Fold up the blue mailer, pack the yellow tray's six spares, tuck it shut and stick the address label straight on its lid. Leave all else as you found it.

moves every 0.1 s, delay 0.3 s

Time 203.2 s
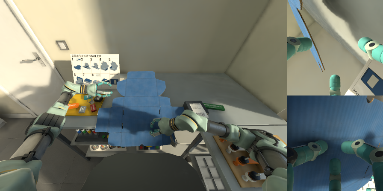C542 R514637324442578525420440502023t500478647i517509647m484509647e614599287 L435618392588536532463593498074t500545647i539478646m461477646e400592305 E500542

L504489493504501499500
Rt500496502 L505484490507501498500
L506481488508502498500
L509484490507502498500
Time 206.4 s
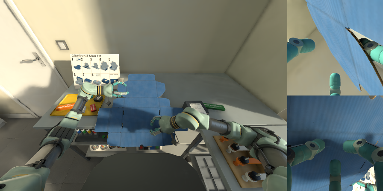C542 R514632324443578525419442497030t500474648i519511647m481511647e613597288 L465613387589531533465594505066t500543646i535480646m465480646e407609298 E500542

R492500502518474481500t500497500i503502500m496502500 L502502500496498500500t500480494i478513491m522513491
R493500502517474480500t500496500i503502500m496502500 L503502499496498500500t500484494i481511491m519511491
R493500502516474480500i503502500 L503502499496498500500t500495499i494504498m506503498
R492501501516473479500t500496500i504502500m496502500 L503502500495499500500t500509506i515491509m485491509
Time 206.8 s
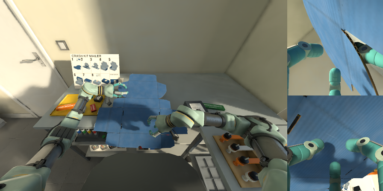C542 R511631325453583528414463464037t500473647i523513647m477513647e609590298 L466615387588533533465594500033t500528643i519489642m481489642e408609298 E500542

R492501501515473479500t500497500i503502500m497502500e473471527 L503502500495498500500t500512507i513492510m486492510
R492501501513472479500t500496500i504502500m496502500 L503502500496498500500t500504503i506497505m494497505
R493500501512473479500t500497500i503502500m497502500 L503502499496498500500t500511502i502499502m499500502
R493500501511472478500t500496500i504503500m496502500 L503502499496499500500t500527500m500500501
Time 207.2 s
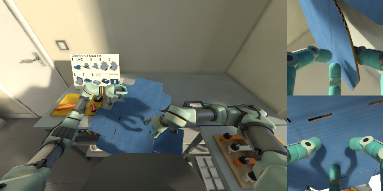C542 R509632326464588531426493433047t500468647i527515647m473515647e601582307 L467616388588535533465594494027t500525645i517490643m483490643e408609298 E500542

R493500501510472478500t500497500i503502500m497502500 L503502499496499500500t500518500i501499501
R493501502509472478500t500495500i504502500m496502500 Lt500499498
R493502501508473479500t500497500 Lt500488499
R494504500506476482500t500495500i504502500m496503500 Lt500488500
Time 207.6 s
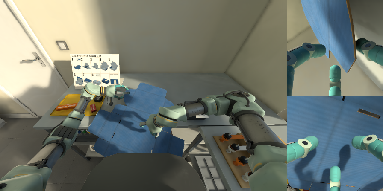C542 R507632327476591534454520414056t500464647i531518647m469518647e591572315 L468617388587536533466593489047t500546648i521488647m479488646e409609299 E500542

R495507499504481486500m497502500 Lt500488500
R497512498502489491500t500495500i505503500m496503500e483497505 Lt500488500
R499516497i503502500e490503503 L501499499t500497499i495503498m505503498
R500516496t500496500i504503500m496502500e494508501 L501501499504503501500t500491496i483510493m516509493
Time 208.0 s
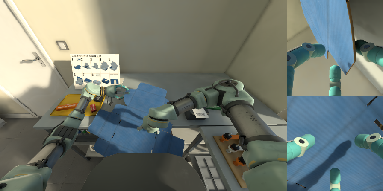C542 R505634327487592537489535407065t500459647i535520647m465520647e580562321 L468618388587537533466593487040t500536647i521488647m479488647e409609299 E500542

R501515495500500500500t500497500i504503500e498513499 L501503498511507503500t500495500i499501500m501501500
R501516496t500496500i506507501m496502500e502514499 L501506495524514505500t500498501
R501519497i507509502 L500508493536521506500t500499502e499493505
R501521499i509511503 L500508493537521505500t500497499i497502499m503503499
